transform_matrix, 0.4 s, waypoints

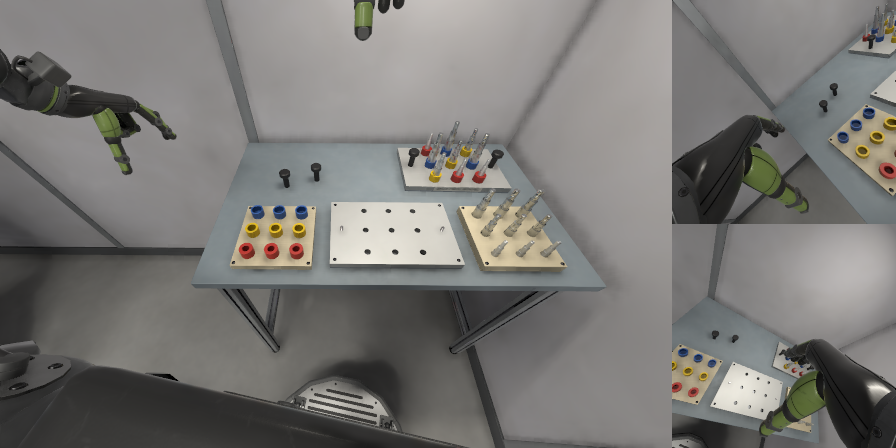R 424 43 495, 0 0 -100, 100 0 0, 96, tips 15 -12 123, 21 106 124, 4 106 125, -13 107 122, -28 104 102. L 449 463 261, 1 -15 -99, -100 8 -2, 96, tips 15 12 123, 24 -105 124, 6 -106 125, -10 -40 66, -22 -39 60. Base. Camera 97 18 550, 62 11 -77, 18 -98 0
right matrix: 0.000 1.000 -0.001 0.424 1.000 0.000 -0.002 0.043 -0.002 -0.001 -1.000 0.495; gripper: 0.096; thumb: 0.015 -0.012 0.123; index: 0.021 0.106 0.124; middle: 0.004 0.106 0.125; ring: -0.013 0.107 0.122; little: -0.028 0.104 0.102
left matrix: -0.078 -0.997 0.008 0.449 -0.986 0.076 -0.147 0.463 0.146 -0.019 -0.989 0.261; gripper: 0.096; thumb: 0.015 0.012 0.123; index: 0.024 -0.105 0.124; middle: 0.006 -0.106 0.125; ring: -0.010 -0.040 0.066; little: -0.022 -0.039 0.060
base: 0.000 0.000 0.000

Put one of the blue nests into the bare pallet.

right matrix: 0.000 1.000 -0.001 0.425 1.000 0.000 -0.001 0.043 -0.001 -0.001 -1.000 0.495
left matrix: -0.118 -0.991 -0.065 0.505 -0.984 0.125 -0.127 0.357 0.134 0.049 -0.990 0.170; index: 0.023 -0.106 0.124; little: -0.021 -0.039 0.060
